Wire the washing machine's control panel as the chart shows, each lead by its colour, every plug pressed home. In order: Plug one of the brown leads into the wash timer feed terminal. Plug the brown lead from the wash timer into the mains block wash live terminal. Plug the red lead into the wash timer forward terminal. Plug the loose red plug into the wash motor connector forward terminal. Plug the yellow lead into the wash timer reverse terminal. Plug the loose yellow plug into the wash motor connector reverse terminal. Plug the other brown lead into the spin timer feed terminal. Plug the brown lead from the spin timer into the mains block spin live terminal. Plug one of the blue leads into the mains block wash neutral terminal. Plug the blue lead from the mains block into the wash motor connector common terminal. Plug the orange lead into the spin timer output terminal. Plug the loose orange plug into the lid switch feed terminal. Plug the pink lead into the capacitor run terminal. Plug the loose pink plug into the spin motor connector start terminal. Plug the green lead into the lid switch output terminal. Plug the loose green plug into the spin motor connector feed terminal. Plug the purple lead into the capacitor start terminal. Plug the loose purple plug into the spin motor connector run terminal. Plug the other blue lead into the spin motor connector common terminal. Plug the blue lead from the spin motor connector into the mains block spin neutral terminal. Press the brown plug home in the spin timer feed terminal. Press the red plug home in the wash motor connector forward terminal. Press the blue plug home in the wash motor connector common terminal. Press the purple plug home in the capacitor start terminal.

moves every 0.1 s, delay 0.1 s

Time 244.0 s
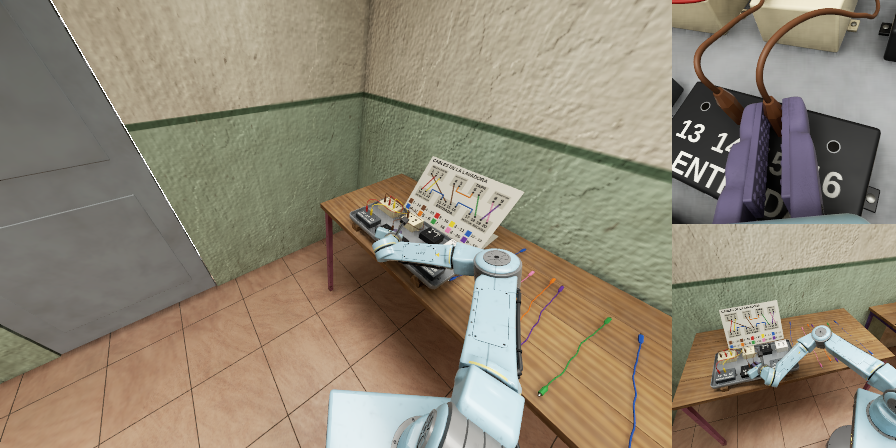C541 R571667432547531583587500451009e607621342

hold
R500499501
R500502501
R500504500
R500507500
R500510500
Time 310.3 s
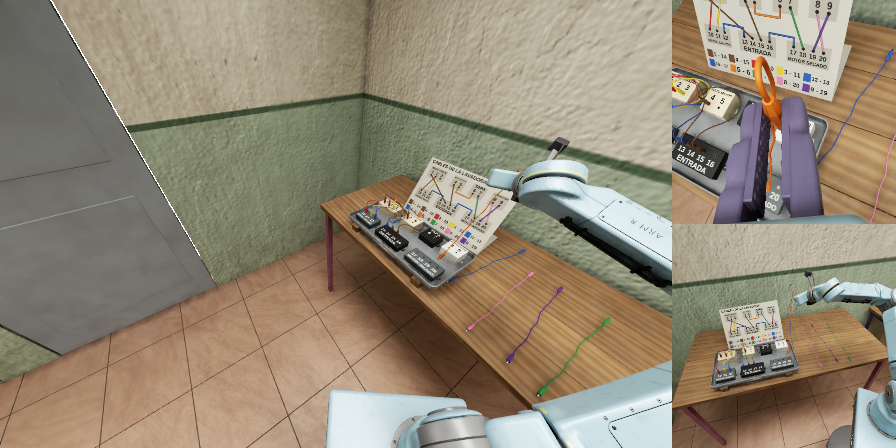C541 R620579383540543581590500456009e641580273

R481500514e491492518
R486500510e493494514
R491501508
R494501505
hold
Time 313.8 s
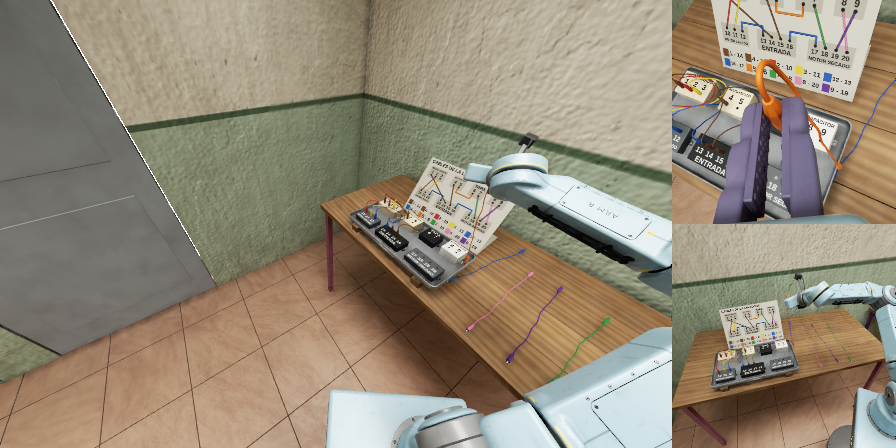C541 R611579390540543581590500456009e636576283

hold
hold
hold
hold
hold
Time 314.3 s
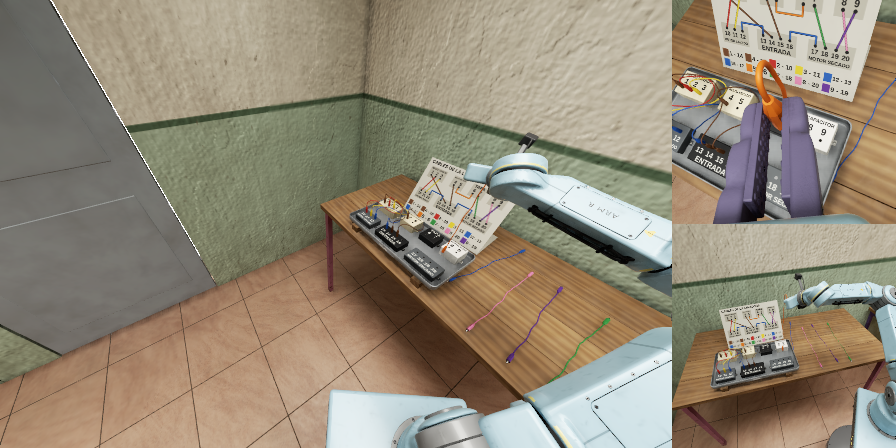C541 R611579390540543581590500456009e636576283

hold
hold
hold
hold
hold
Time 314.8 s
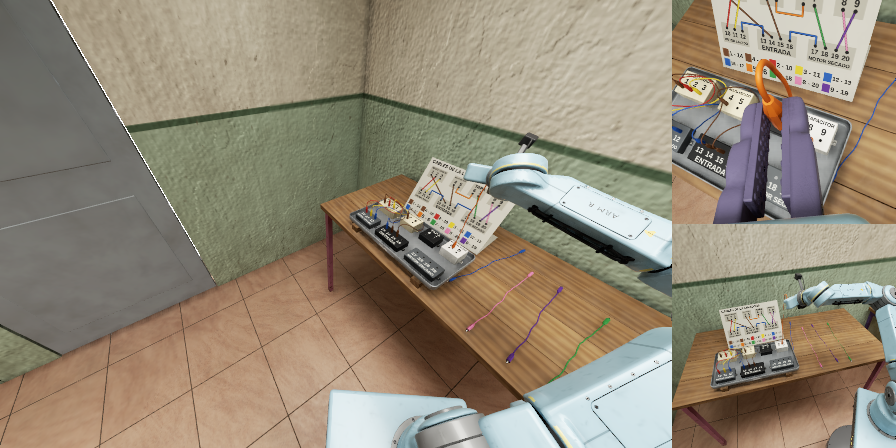C541 R611579390540543581590500456009e636576283

hold
hold
hold
hold
hold
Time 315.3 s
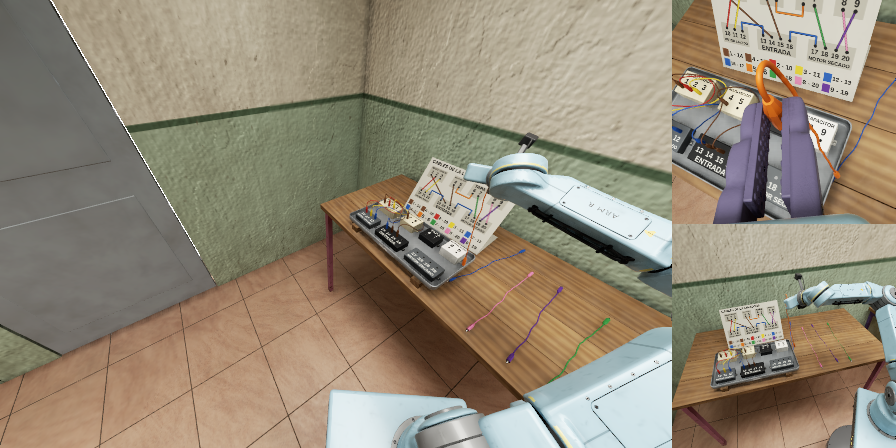C541 R611579390540543581590500456009e636576283

hold
hold
hold
hold
hold
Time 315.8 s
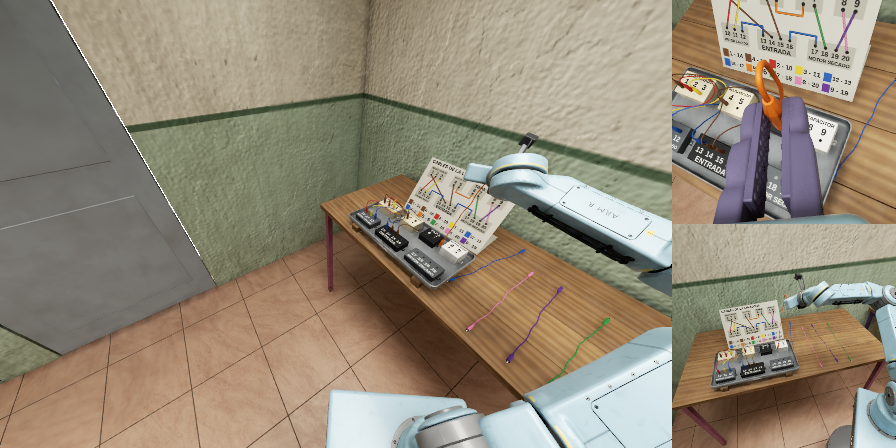C541 R611579390540543581590500456009e636576283

hold
hold
hold
hold
hold
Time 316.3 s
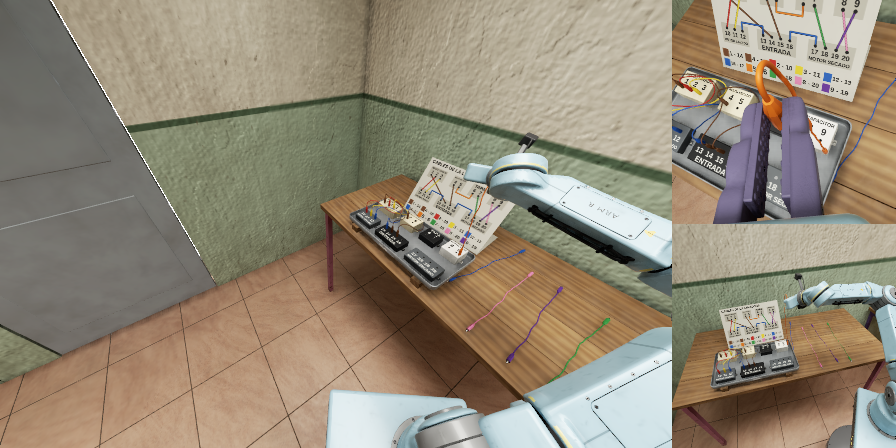C541 R611579390540543581590500456009e636576283

hold
hold
hold
hold
hold
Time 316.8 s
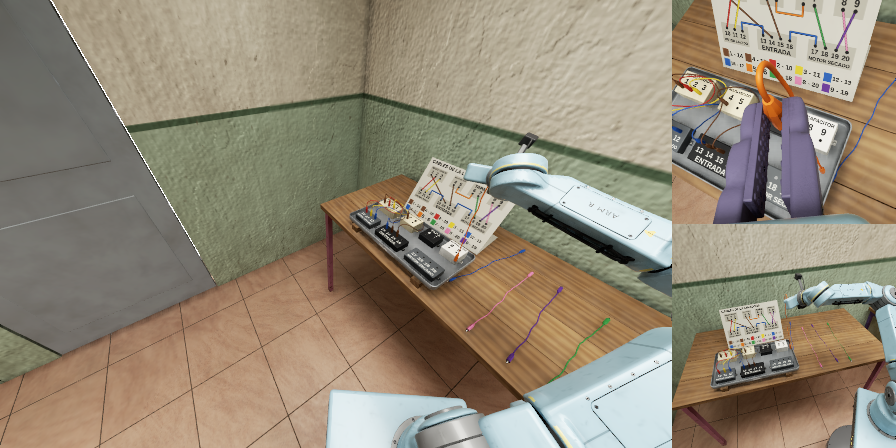C541 R611579390540543581590500456009e636576283

hold
hold
hold
hold
hold
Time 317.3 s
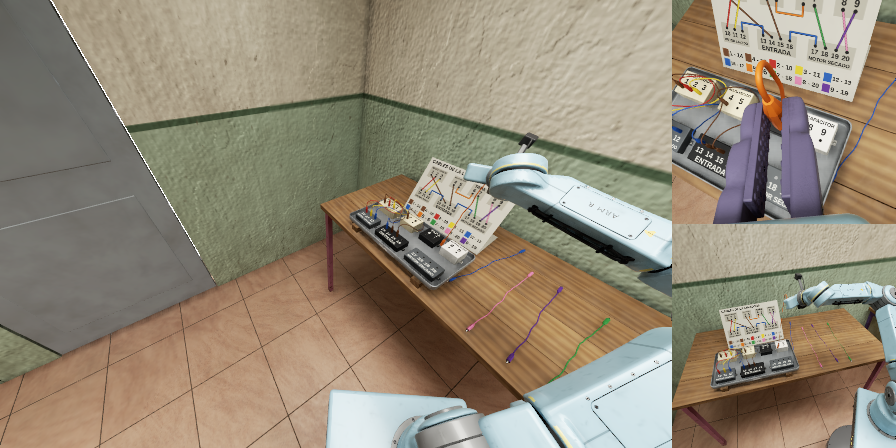C541 R611579390540543581590500456009e636576283

hold
hold
hold
hold
hold
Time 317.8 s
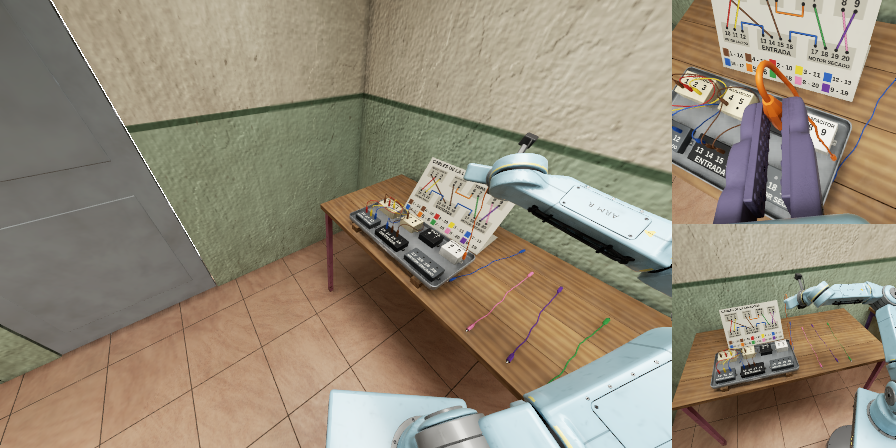C541 R611579390540543581590500456009e636576283

hold
hold
hold
hold
hold
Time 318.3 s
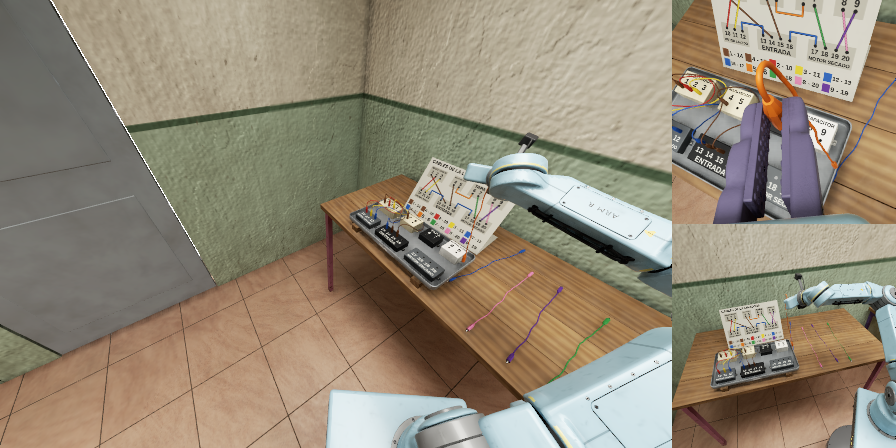C541 R611579390540543581590500456009e636576283

hold
hold
hold
hold
hold
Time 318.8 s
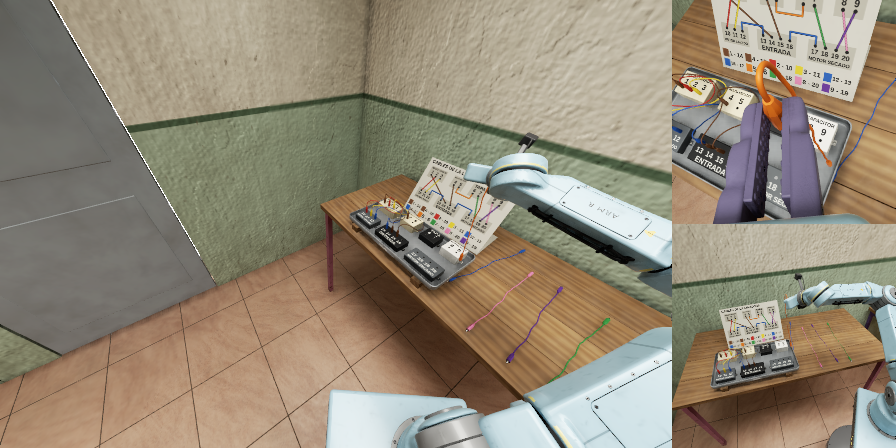C541 R611579390540543581590500456009e636576283

hold
hold
hold
hold
hold
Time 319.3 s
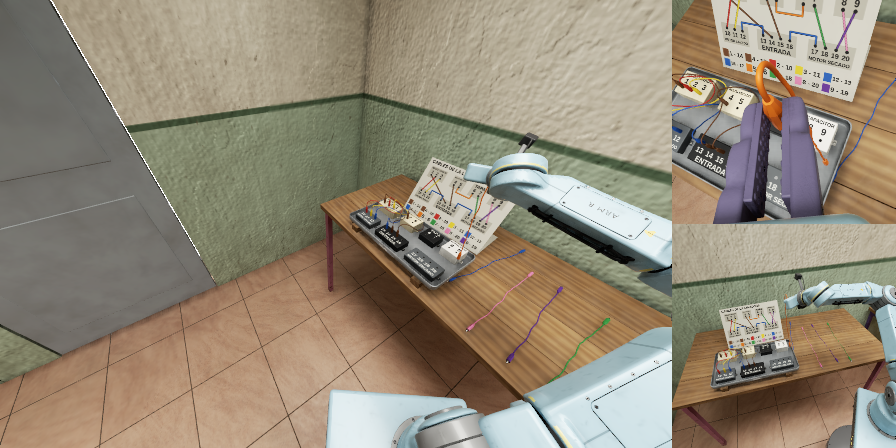C541 R611579390540543581590500456009e636576283

hold
hold
hold
hold
hold
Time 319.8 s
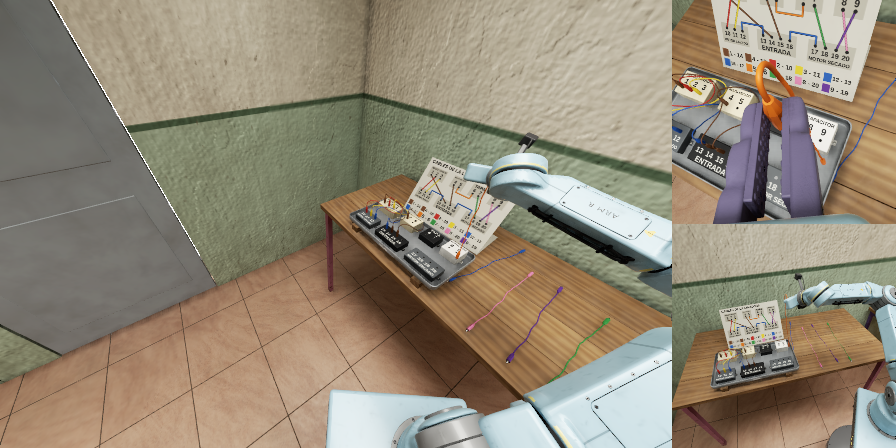C541 R611579390540543581590500456009e636576283

hold
hold
hold
hold
hold
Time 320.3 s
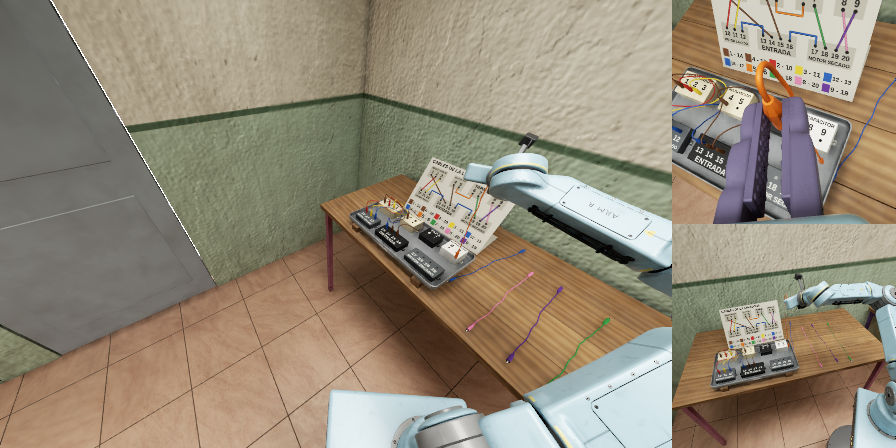C541 R611579390540543581590500456009e636576283

hold
hold
hold
hold
hold
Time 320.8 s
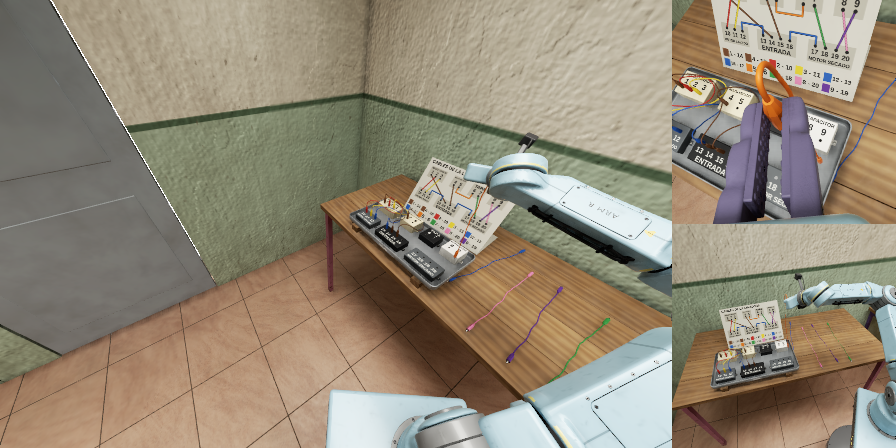C541 R611579390540543581590500456009e636576283

hold
hold
hold
hold
hold
